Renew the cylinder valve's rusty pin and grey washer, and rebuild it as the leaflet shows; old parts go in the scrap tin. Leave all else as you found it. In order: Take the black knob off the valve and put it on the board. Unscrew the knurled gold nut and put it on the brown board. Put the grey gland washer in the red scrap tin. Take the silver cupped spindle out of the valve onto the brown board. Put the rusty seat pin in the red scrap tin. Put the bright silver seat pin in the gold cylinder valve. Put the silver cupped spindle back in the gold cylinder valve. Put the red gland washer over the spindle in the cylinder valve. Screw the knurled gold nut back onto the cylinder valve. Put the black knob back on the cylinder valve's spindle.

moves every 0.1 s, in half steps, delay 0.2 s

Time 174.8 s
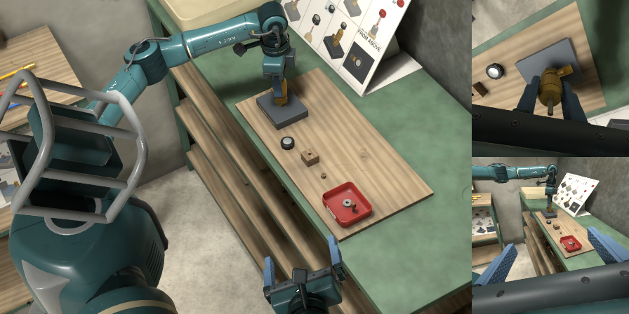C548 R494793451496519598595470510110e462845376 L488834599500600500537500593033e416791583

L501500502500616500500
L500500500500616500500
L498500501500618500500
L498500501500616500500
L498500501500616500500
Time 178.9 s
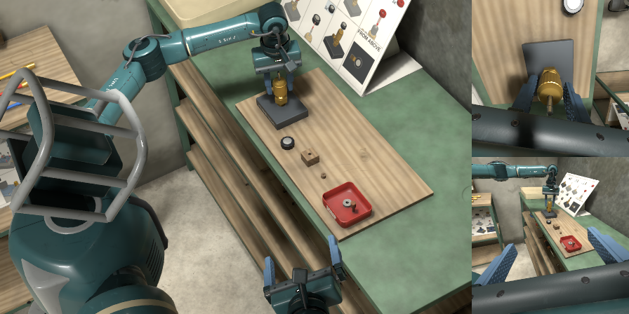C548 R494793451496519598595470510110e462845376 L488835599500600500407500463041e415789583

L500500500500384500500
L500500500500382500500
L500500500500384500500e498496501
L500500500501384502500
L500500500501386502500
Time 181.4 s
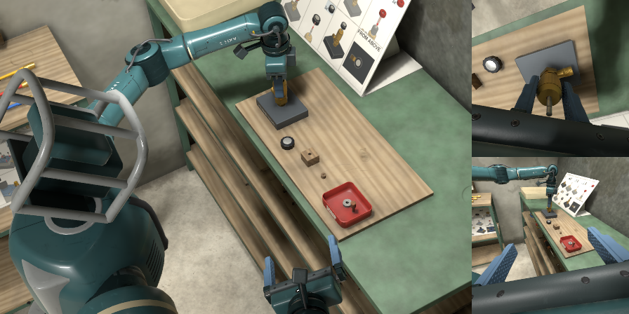C548 R494793450496519598595470510110e462845376 L488835599500600500507500600033e416792583

L499500503500506500500
L499500503500542500500
L499500503500582500500
L499500503500602500500
L499500503500604500500
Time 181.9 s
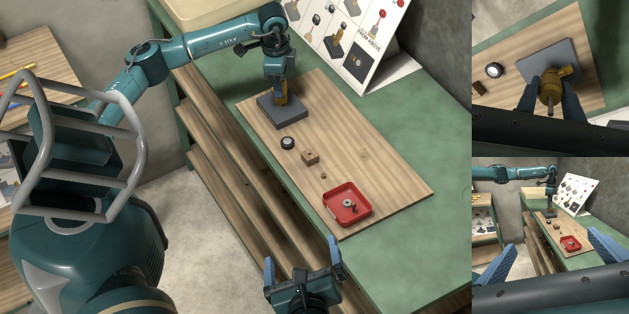C548 R494793451496519598595470510110e462845376 L488835599500600500535500594033e416792583

L499500503500606500500e496488502
L499500503500606500500
L499502503500608500500
L499500503500606500500
L499500503500604500500
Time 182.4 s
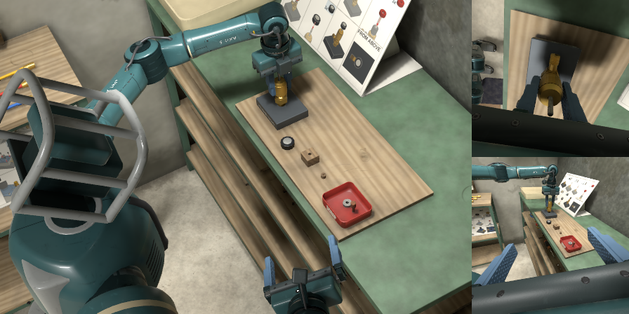C548 R494793451496519598595470510110e462845376 L488835599500600500597500526033e416790583

L499500503500606500500
L499500503500606500500
L499502503500606500500
L499502503500604500500
L499502503498604501500
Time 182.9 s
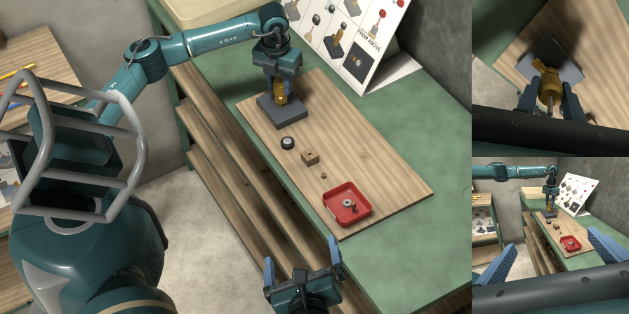C548 R494793451496519598595470510110e462845376 L488835599500600500578500437033e416790583

L499502503498606501500
L497500503500606500500
L497500503500608500500
L497500503500600500500
L500500500500566500500
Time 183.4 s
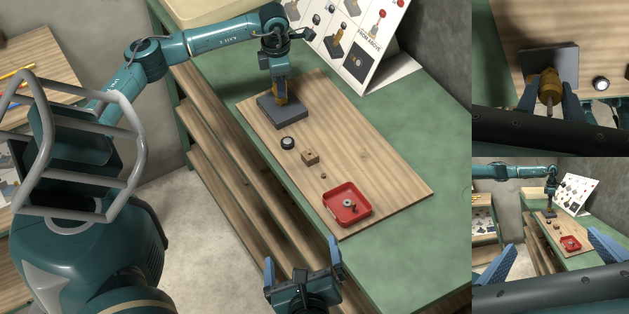C548 R494793451496519598595470510110e462845376 L488835599499600500495500400033e416789583

hold
L501500497500508500500
hold
L501500497500504500514
hold
L502502499500504500500
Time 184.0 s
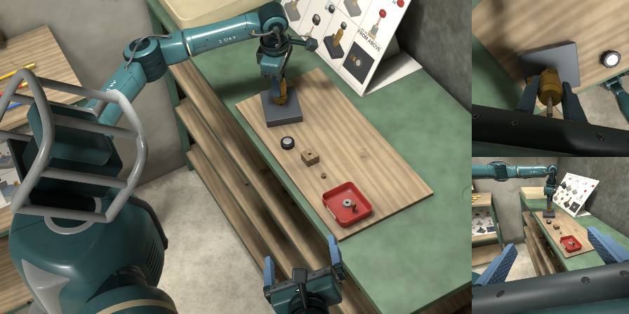C548 R494793451496519598595470510110e462845376 L488835600499600500469500405033e416789583

hold
hold
hold
L500478500
L500454500
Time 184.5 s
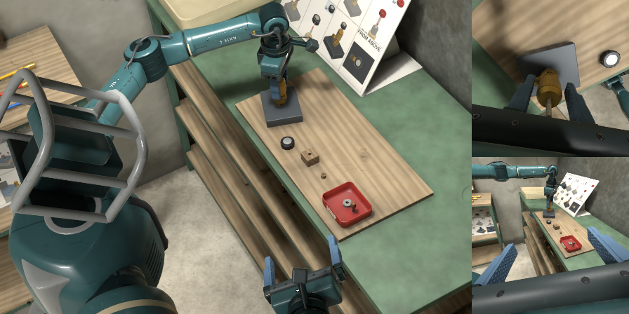C548 R494793451496519598595470510110e462845376 L488835600500600500467500406047e416789583

L500428500
L499420498499498498506
L493432484501494493500
L485454467501486487500
L477476453502480479500
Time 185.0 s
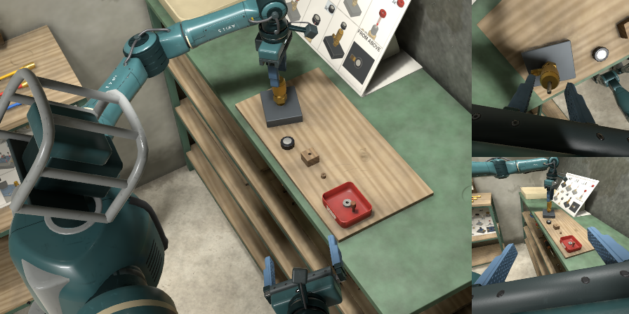C548 R494793451496519598595470510110e462845376 L488821599501600500468500405053e415783583

L473486444502476475500
L471496439502474475500
L475500439499474474500
L482510445499474474500
L486518449499474474500
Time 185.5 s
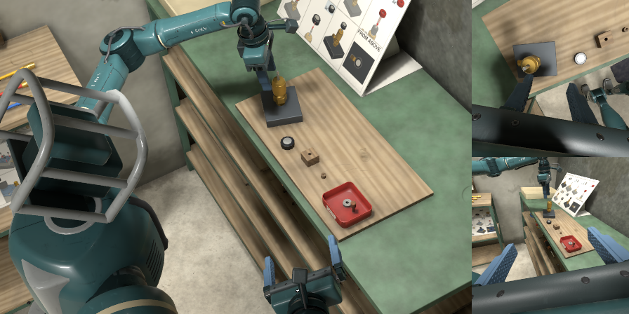C548 R494793451496519598595470510110e462845376 L482816586520598505487508401053e398785588

L492532458499474474500
L496542462501474473500
L502552464501474473500
L505558467500474476500
L506562469500474476500
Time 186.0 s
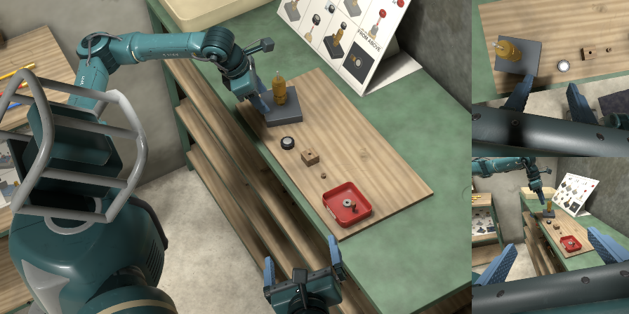C548 R494793451496519598595470510110e462845376 L479823574541590514513509401053e386788589

L507562471501474473500
L508560474501476473500
L513556479501476473500e512522497
L518548492501478478500
L522536501500482480500
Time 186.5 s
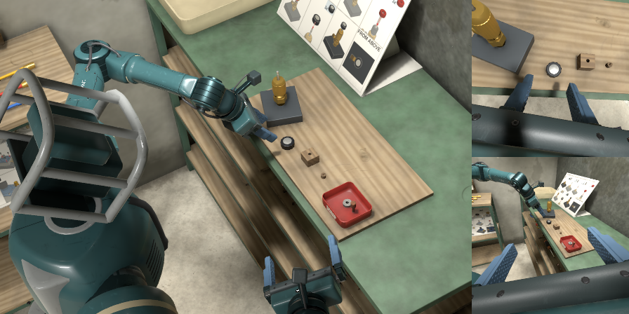C548 R494793451496519598595470510110e462845376 L481839567556579526537504407053e386794589

L516522506500488489500
hold
hold
hold
L513510510
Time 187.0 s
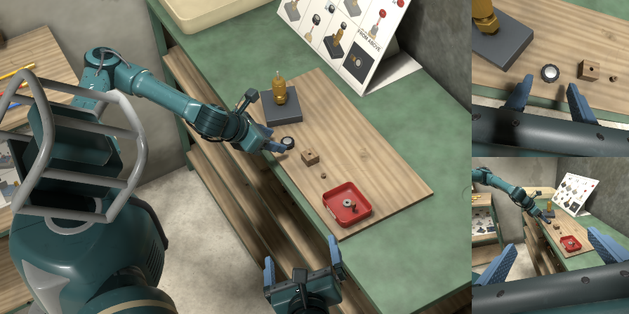C548 R494793451496519598595470510110e462845376 L485845567561572533547500412053e388797588

L528520518
L533526520
L530522518
L520514511
L511508506502500499460
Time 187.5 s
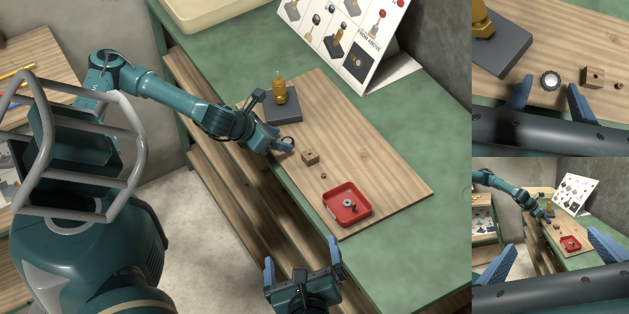C548 R494793451496519598595470510110e462845376 L490849570561572533547500412053e392799588

L503504503502500499460
L501502502500500500460
L500500500500500500460
L500500500500500500466
hold
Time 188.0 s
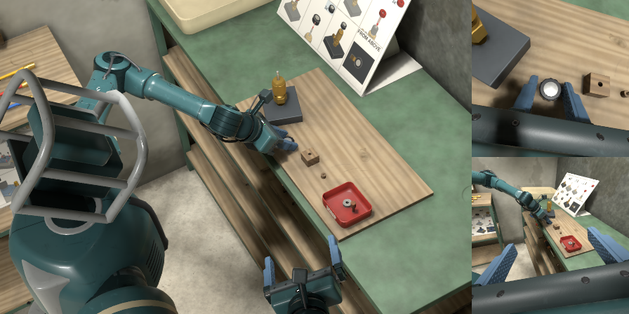C548 R494793451496519598595470510110e462845376 L492851571561572533547500412033e393800587

hold
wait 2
L500488500
L499474503
L495450513500498500500
L492432526500494500500
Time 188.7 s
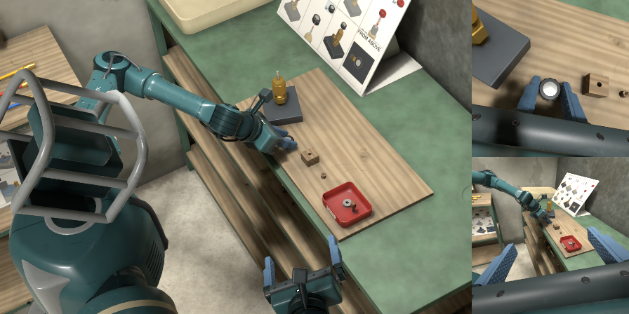C548 R494793451496519598595470510110e462845376 L492848572561572533547500412033e393799588

L489416533500492500500
L486410539500492500500
L484410544500492500500e478462505
L482418549500492500500
L478432560500492500500
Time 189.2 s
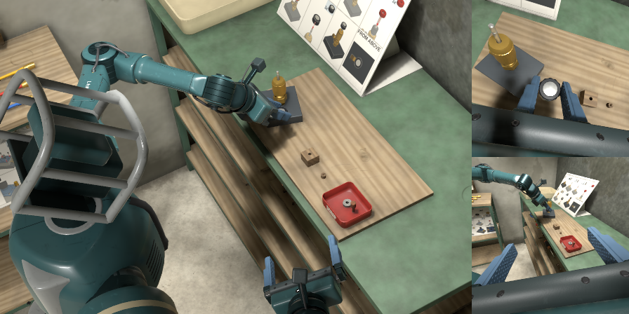C548 R494793451496519598595470510110e462845376 L489828580559572536552500415033e387792589

L476448565500492500500
L477466558
L483482545502496499500
L492492526
hold
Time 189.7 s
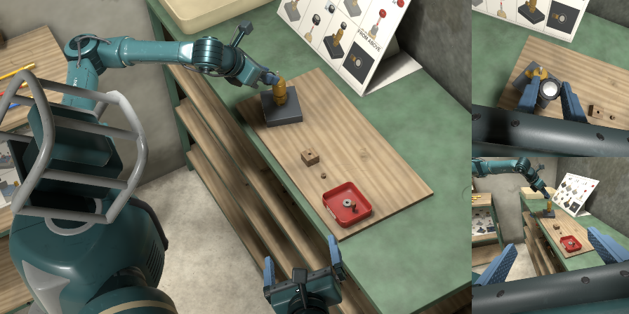C548 R494793451496519598595470510110e463846376 L483816594557572540557500418033e380787589

hold
hold
L511502510
L523502523
L527504527
L526504524
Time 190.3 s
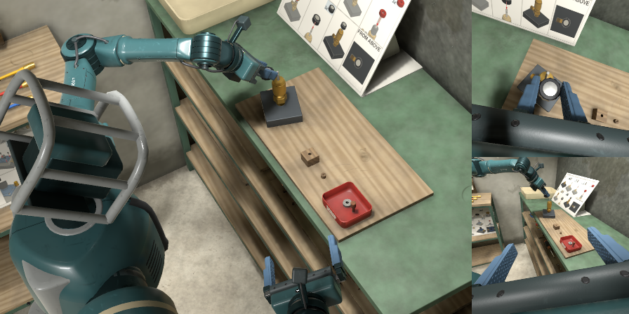C548 R494793451496519598595470510110e463846376 L485815597557571540557500418033e381788589

L519504518
L511504510500500500500
L502506504
L500508500
L500510500
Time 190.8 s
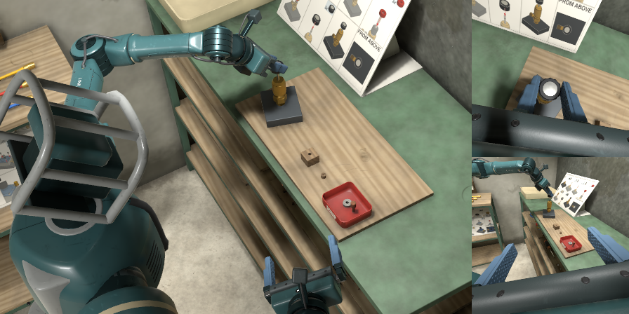C548 R494793451496519598595470510110e463846376 L489816602557572540557500418033e385788589

L500510500
L500508500
hold
hold
hold
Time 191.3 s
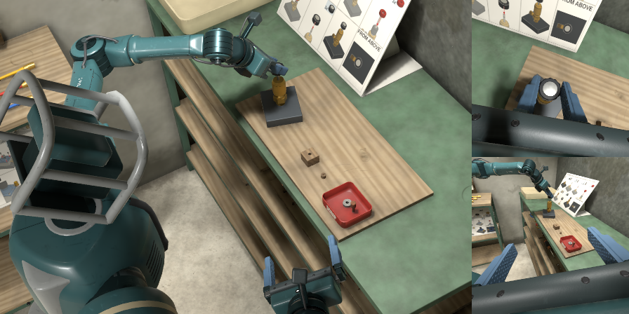C548 R494793451496519598595470510110e463846376 L489819601557572540557500418033e384789589

L500504500
L500508500
L500510500
L498508501
L498508501
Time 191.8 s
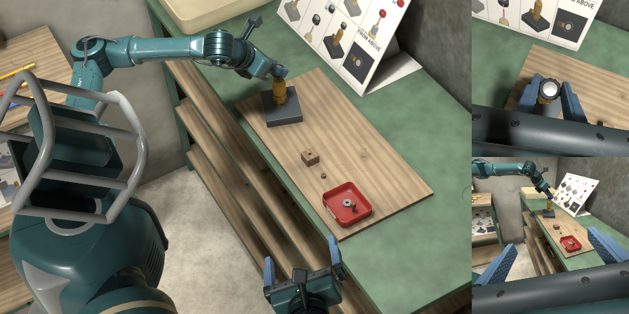C548 R494793451496519598595470510110e463846376 L490820601557571540557500418033e384789589

hold
hold
L501502502
L501498502
L501496502
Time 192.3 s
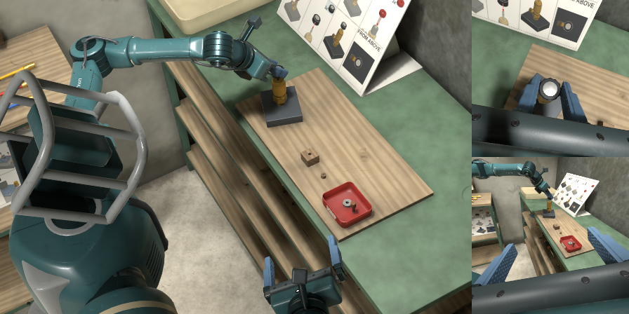C548 R494793451496519598595470510110e463846376 L489820601557571540557500418033e384789589

hold
hold
hold
L501498502500500500520
hold
hold
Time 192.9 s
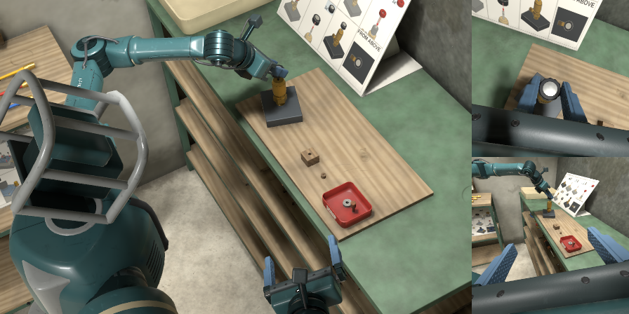C548 R494793451496519598595470510110e463846376 L489820601557572540557500418034e384789589

hold
hold
hold
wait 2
L489488494
L478472486500500500527
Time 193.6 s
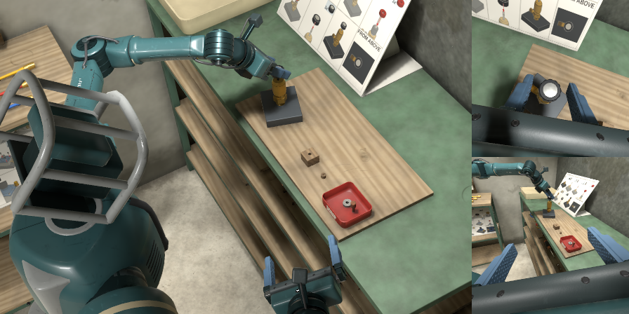C548 R494793451496519598595470510110e463846376 L489819602557572540557500418053e384789589

L468452477
L464440472
L463432475
L465432476
L472444482
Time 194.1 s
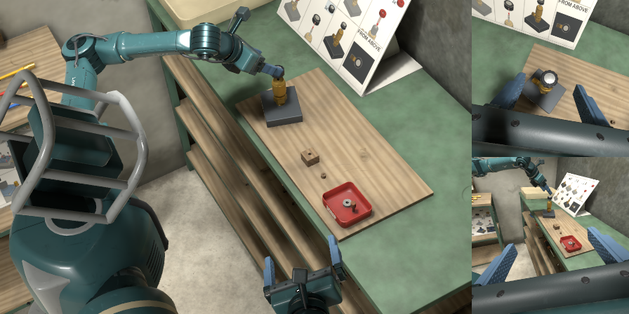C548 R494793451496519598595470510110e463846376 L481807596557572540557500418080e379786589

L481460487500500500500
L490480493
L497492499
hold
hold
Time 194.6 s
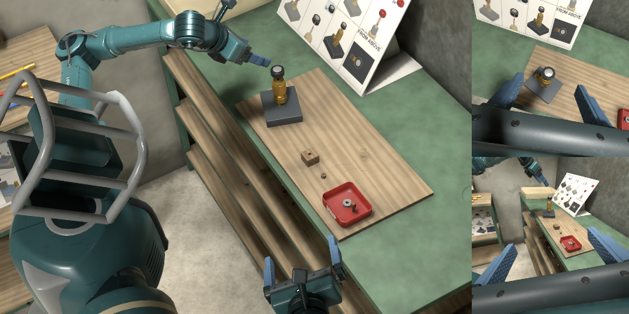C548 R494793451496519598595470510110e463846376 L477798593557572540557500418080e378784589

hold
hold
hold
hold
hold
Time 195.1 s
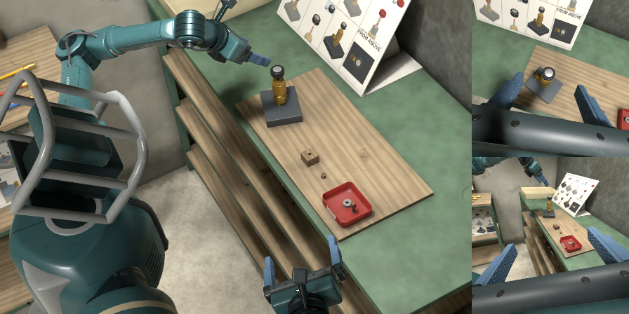C548 R494793451496519598595470510110e463846376 L477798593557572540557500418080e378784589

hold
hold
hold
hold
hold
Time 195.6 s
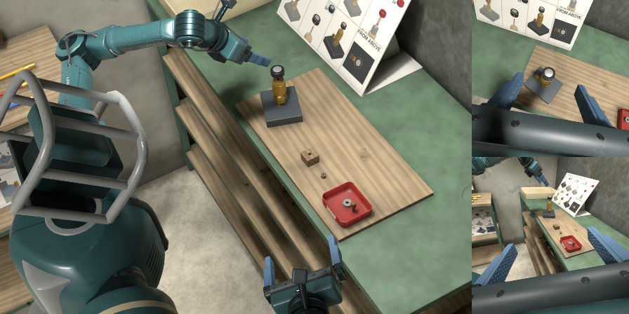C548 R494793451496519598595470510110e463846376 L477798593557572540557500418080e378784589

done
